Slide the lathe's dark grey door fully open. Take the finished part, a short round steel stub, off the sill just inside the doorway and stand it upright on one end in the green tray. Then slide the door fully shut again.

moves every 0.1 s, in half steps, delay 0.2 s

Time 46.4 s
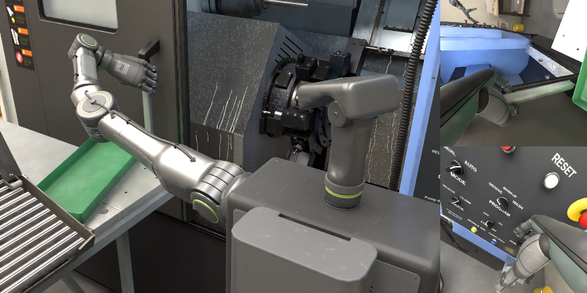C527 R671618440500600500554500584114t518487647i525624648m505625649r485625645l467623622e677583336 L442646637540562567417495555000t518452645i525424650m505444646r485439645l468432629e425630545

L483500498493496501500t503469485l501501500
L480500499493496501500
L478500500491496500500t504470485l499500500
L478502500491496500500
L479502501490496497500
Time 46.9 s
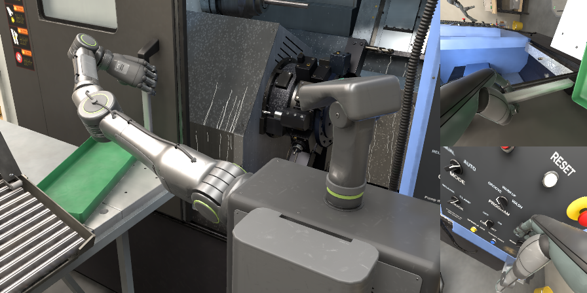C527 R671618439500600500554500584114t518487647i525624648m505625649r485625645l467623622e677583336 L441645638539561569416493553000t519449644i525424650m505444646r485439645l469432629e426631545

L480502499489496499500
L482502500489496499500
L482502500491496500500
L482502500491496500500
L482502500491494500500l501501500
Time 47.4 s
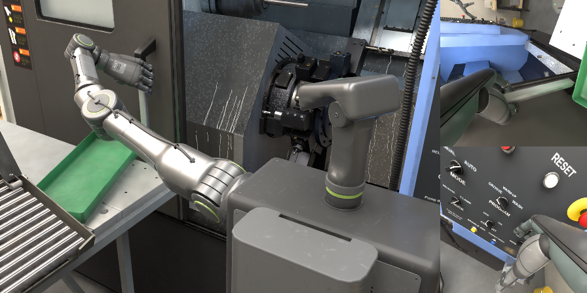C527 R671618440500600500554500584114t518487647i525624648m505625649r485625645l467623622e677583336 L438645640537561570414494551000t519449644i525424650m505444646r485439645l467432629e428631548

L482502500
L482502500
L483502498488496501500
L486502497488496501500
L486502497488494501500
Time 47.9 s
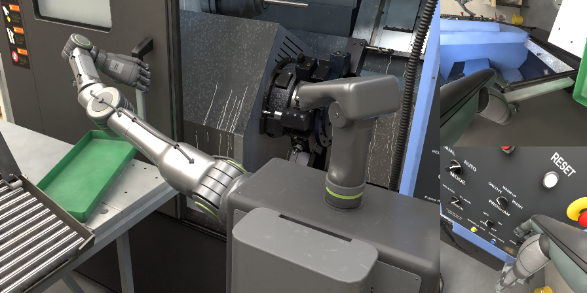C527 R671618439500600500554500584114t518487647i525624648m505625649r485625645l467623622e677583336 L435645642536560572413493549000t520448644i525424650m505444646r485439645l468432630e432629551

L486502497488494501500e540462532
L488502496e545454530
L498500499500500500500e502500501
hold
hold
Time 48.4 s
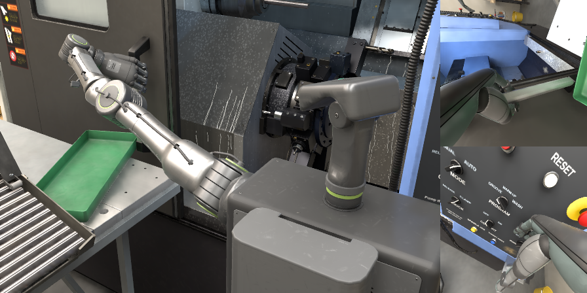C527 R671618440500600500554500584114t518487647i525624648m505625649r485625645l467623622e677583336 L432645644534559573412493546000t520448644i526425650m505444646r485439645l468432630e437625555

hold
L505500491
R502500496 Li498525491m501503498
Lt503473486i498524491
L502500492496498503500t501486494i499511497m500501499
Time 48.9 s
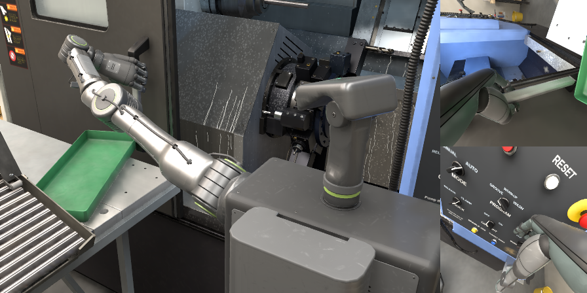C527 R670617440500600500554500584114t518487647i525624648m505625649r485625645l467623622e677583336 L433645644535558573412493547000t520448644i525427649m505445645r485439645l468433630e434628553

L499498493495494502500t500499500i501500500m499500500
R503500495 L497498492495492502500t501500500i501499500r500499500l500499500
L496498494496490500500i501500500m500499500l500498500
L496500494496490500500t501500499i501500500r500498500
L494500495495490502500i500500499m500498500r500498500l500498500
